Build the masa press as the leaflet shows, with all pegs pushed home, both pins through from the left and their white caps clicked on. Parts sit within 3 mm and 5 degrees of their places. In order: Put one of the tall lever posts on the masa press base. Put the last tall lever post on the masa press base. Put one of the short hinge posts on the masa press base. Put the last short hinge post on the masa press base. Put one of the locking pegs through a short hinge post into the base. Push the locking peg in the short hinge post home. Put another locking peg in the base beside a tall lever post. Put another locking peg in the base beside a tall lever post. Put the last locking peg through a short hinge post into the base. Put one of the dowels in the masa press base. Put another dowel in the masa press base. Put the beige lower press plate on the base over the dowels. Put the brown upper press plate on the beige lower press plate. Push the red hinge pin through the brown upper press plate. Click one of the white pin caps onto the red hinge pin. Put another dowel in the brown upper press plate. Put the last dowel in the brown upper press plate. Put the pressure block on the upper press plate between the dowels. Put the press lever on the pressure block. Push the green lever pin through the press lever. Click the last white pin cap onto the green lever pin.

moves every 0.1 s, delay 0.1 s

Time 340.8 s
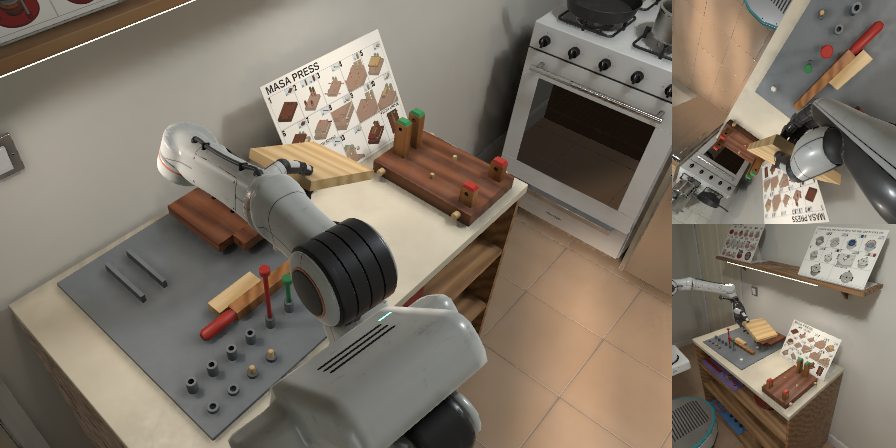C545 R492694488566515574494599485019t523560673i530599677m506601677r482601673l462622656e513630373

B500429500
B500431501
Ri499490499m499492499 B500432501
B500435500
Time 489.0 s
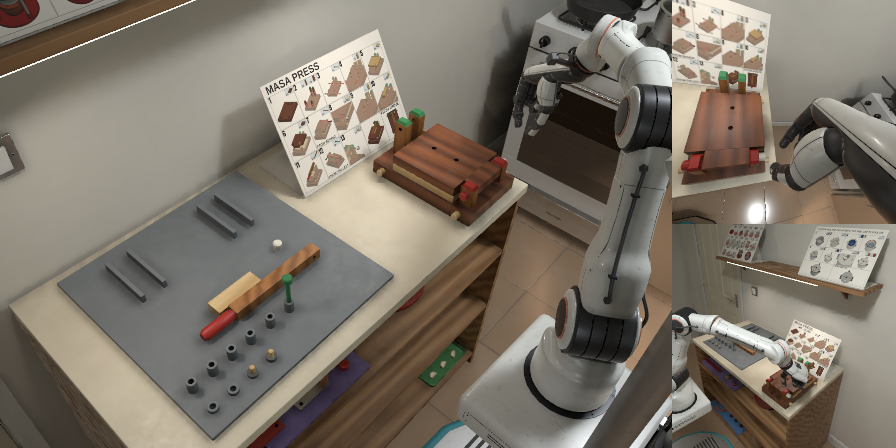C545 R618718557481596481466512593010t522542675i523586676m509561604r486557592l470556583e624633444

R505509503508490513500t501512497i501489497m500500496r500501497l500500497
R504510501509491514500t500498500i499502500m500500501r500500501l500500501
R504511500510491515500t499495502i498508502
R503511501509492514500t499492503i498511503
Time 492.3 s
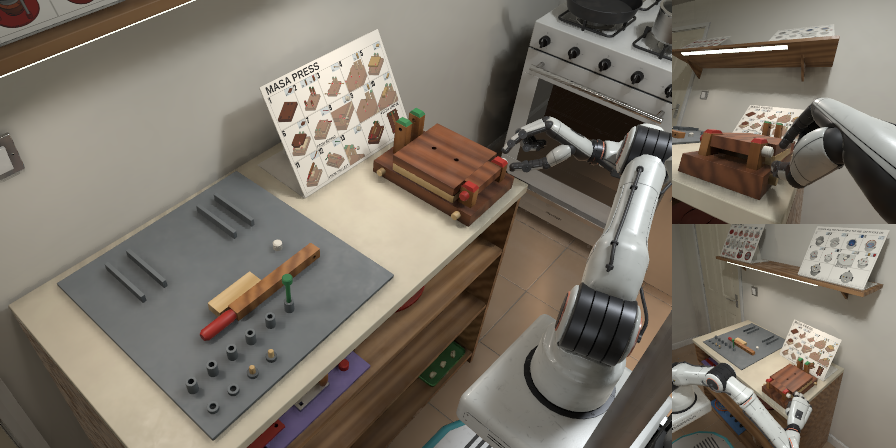C545 R616746561413550494453423544014t521541677i522590678m509562605r486557594l470555585e651680481

R493498494
R493498493
R494499493500499499500
R494499494
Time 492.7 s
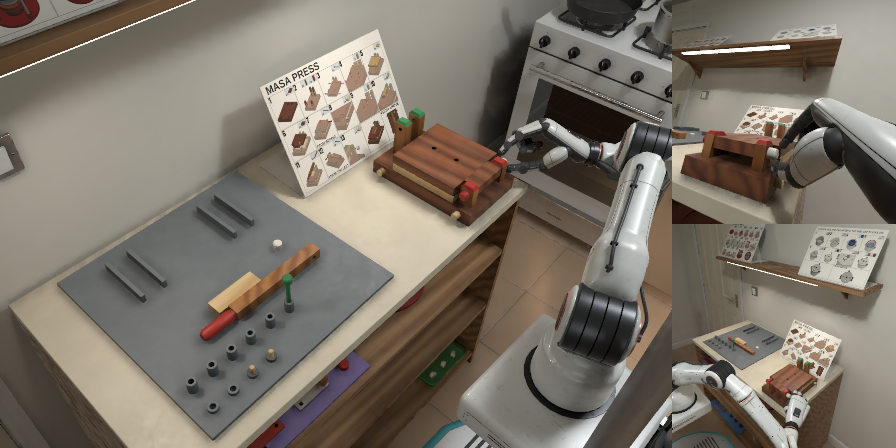C545 R614746559414550494453424544014t521541677i522590678m509562605r486557594l470555585e650677480

R496499495
R497499496
Ri500502500
hold
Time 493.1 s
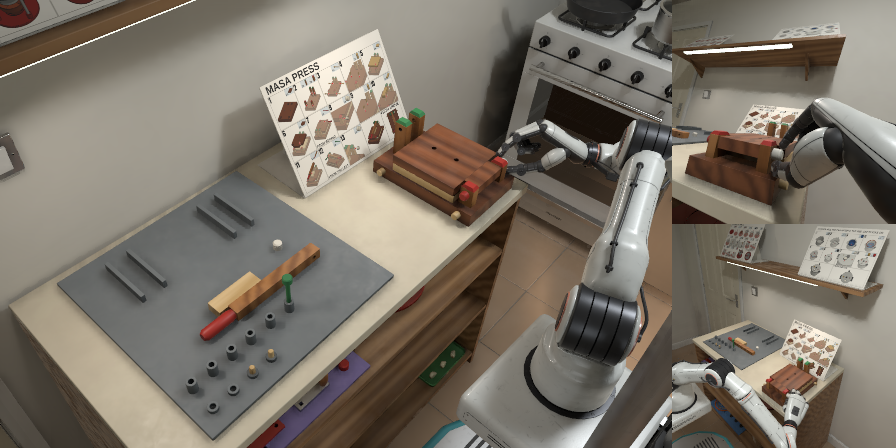C545 R612746558414550494452424544014t521541677i522591678m509562605r486557594l470555585e650676480

R499499499
hold
Rt500504500i499499500
Rt500506500i500497500
Rt500506500i500496500
Rt500505500i500496500
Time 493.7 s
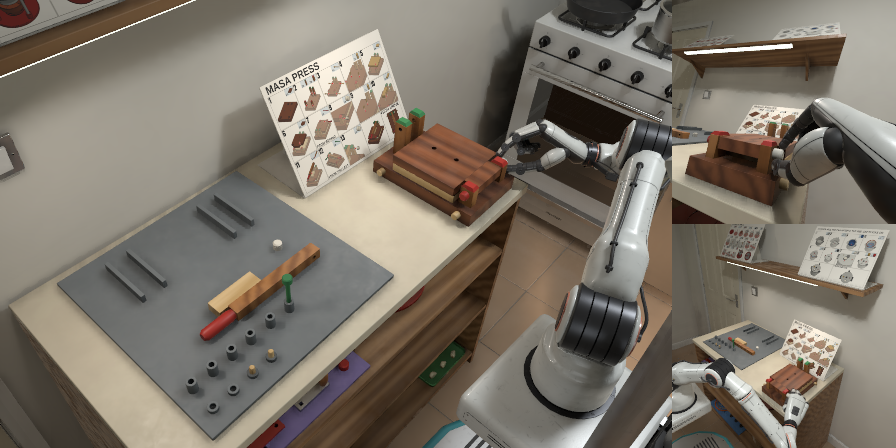C545 R612746558414550494452424544007t521546677i522588678m509562605r486557594l470555585e649676480

Rt500500499i500496500
Rt500505498i500496499l501500499
Rt501513496i502489496m500500496r500501496l501501497
Rt502522493i503482493r500500496l501500496
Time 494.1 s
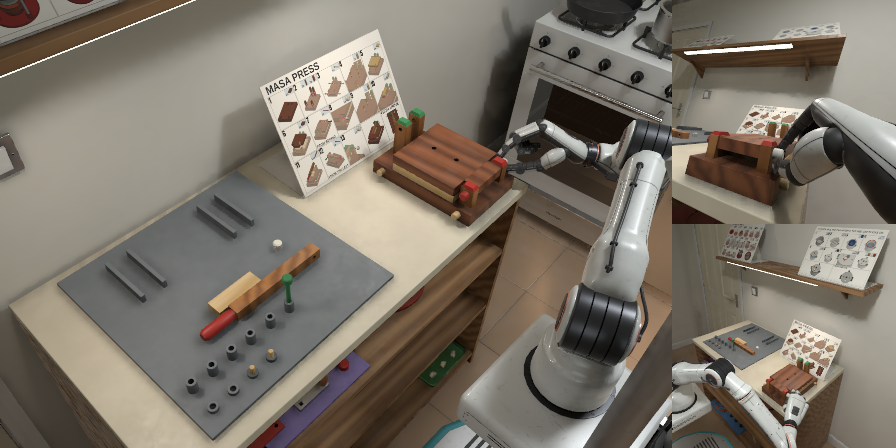C545 R612746558414550494452424544005t521547676i522586678m509562604r486557593l470556584e649676480

Rt502523493i503480493m500500495r500500496l501500496
Rm500500495r500500496l501501496
Rr500500496l501501496
Rm500500496r499501496l500501497
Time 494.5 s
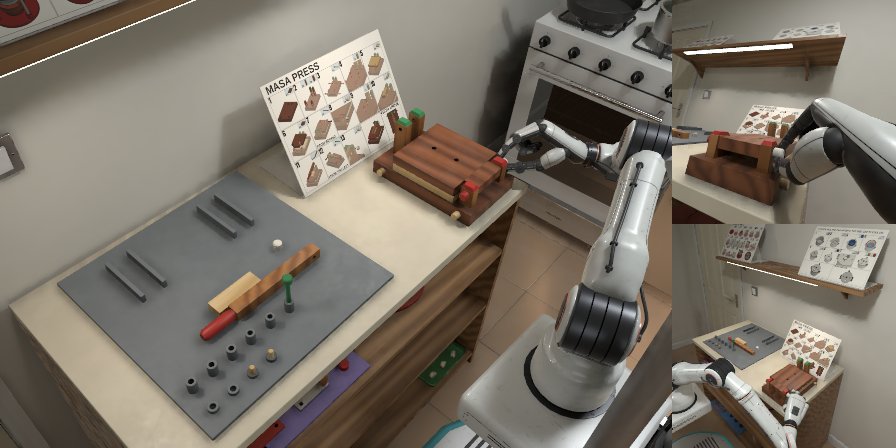C545 R612746558414550494452424544004t521549676i522586678m509563598r486557587l471557578e649676480

Rm500500496r499501496l500500497
Rm500500496r500501496l500501497
Rm500500496r500501496l500501497
Rt503521493m500500496l500501497
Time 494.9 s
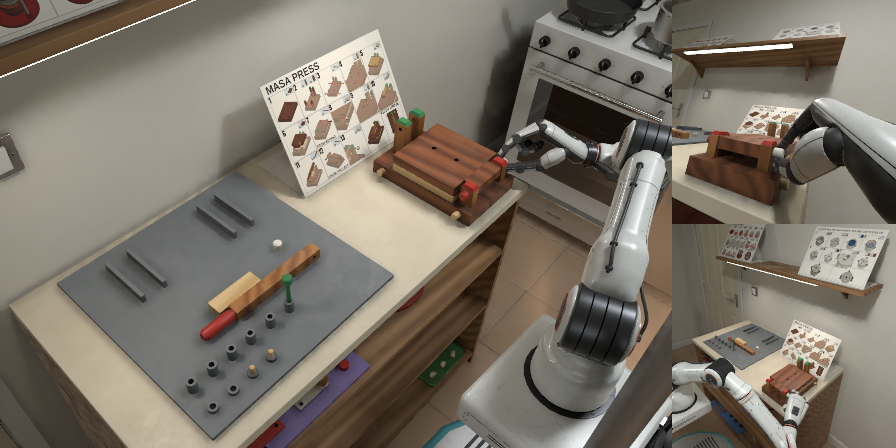C545 R612746558414550494452424544004t521549676i522586678m509563593r486558582l470558574e649676480

Rm500501496r499502498l500501498
hold
R500500500
R501500501r500502499
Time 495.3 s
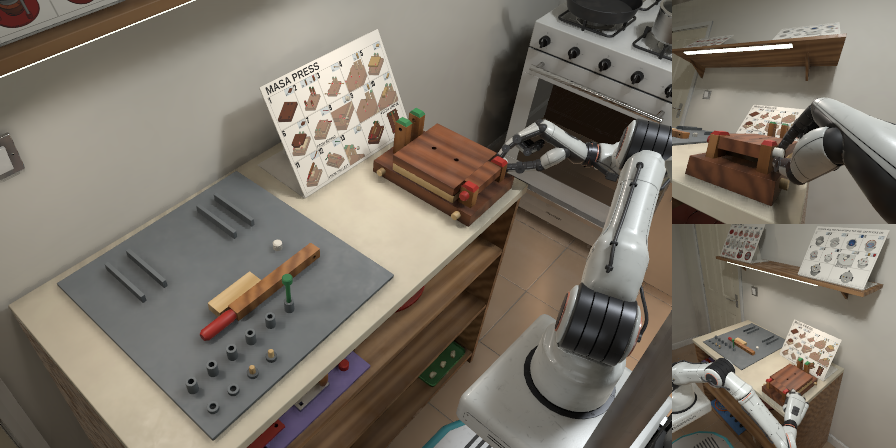C545 R612746558414550494452424544004t521549676i522586678m509564590r486560580l469559573e649676480

hold
R501499500
hold
hold
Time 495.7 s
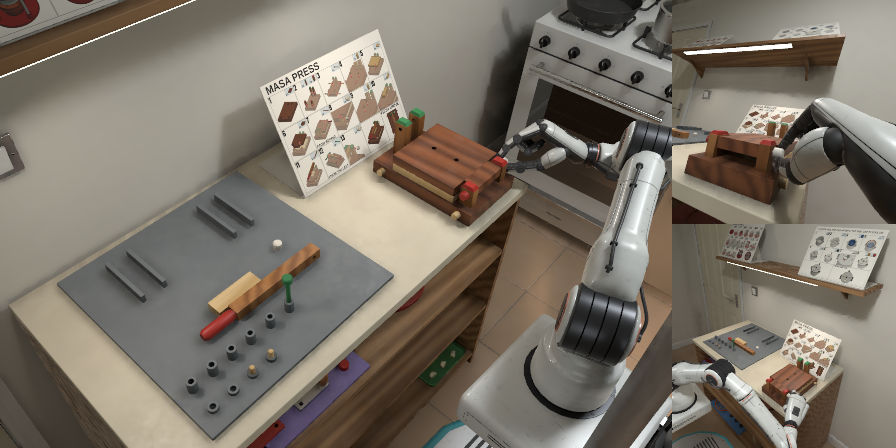C545 R613746558414550494452424544004t521549676i522586678m509564590r486561580l469559572e650677480

hold
R500500498498503502500
R500500498496505504500
R501500497496505505500
R501501498496505504500
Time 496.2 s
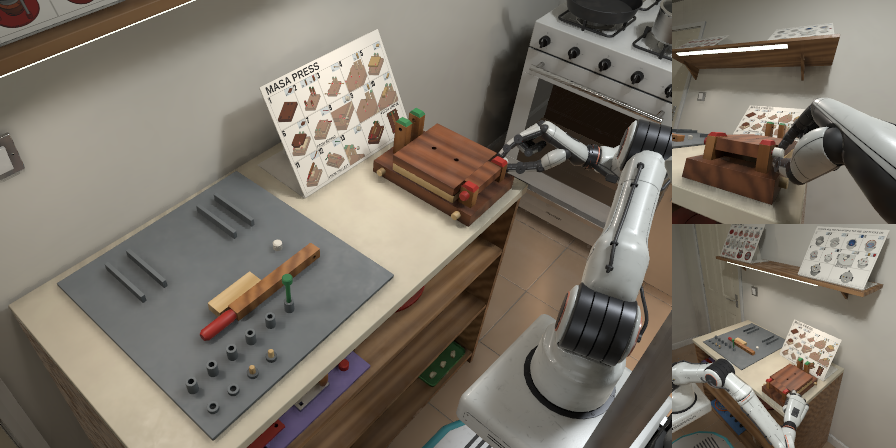C545 R613746558412547496457424549004t521549676i522586678m509564590r486561580l469559572e650676480

hold
R500499500
hold
R501499500
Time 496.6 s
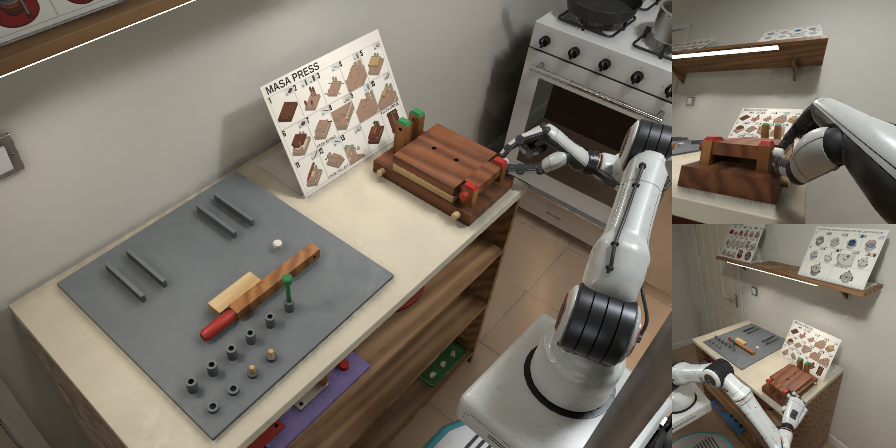C545 R613746558410544498461424552004t521549676i522586678m509564590r486561580l469559572e651676479

hold
hold
hold
R500499500
R501499501
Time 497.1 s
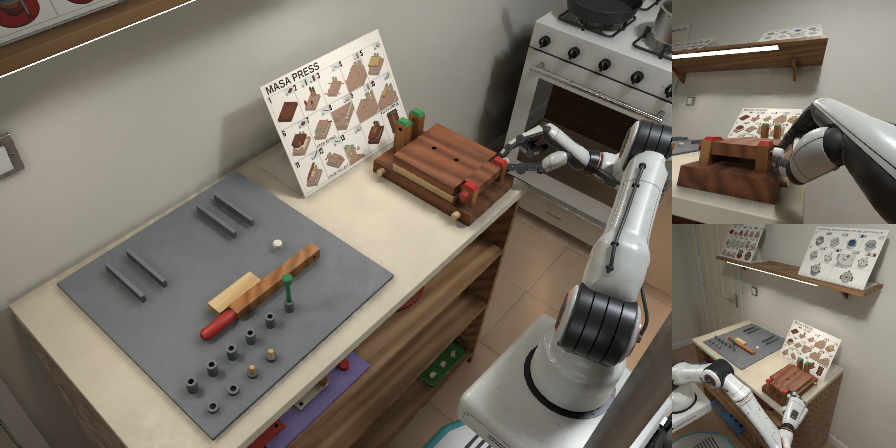C545 R614746558410544498461424552004t521549676i522586678m509564590r486561580l469559572e651676480

R501499501
R501499500501499499500
R500499500503499498500
R500499501503498498500
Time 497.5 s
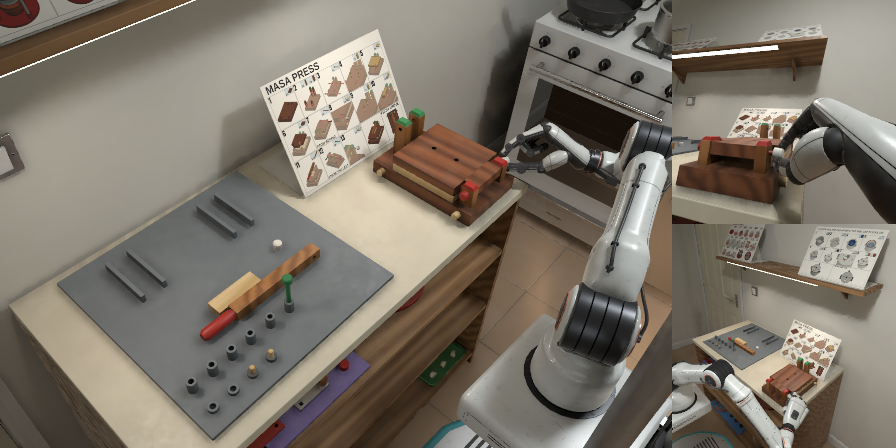C545 R614746559411545497460424551004t521549676i522586678m509564590r486561580l469559572e651677480

R501498501503498498500
R501498501503498497500
hold
R500498500501499499500
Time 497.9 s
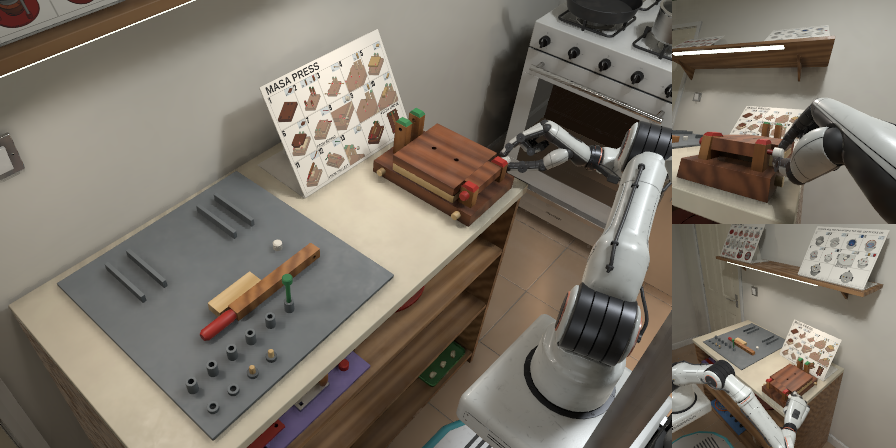C545 R615746560413549497456423547004t521549676i522586678m509564590r486561580l469559572e651677480

hold
hold
hold
R499500498
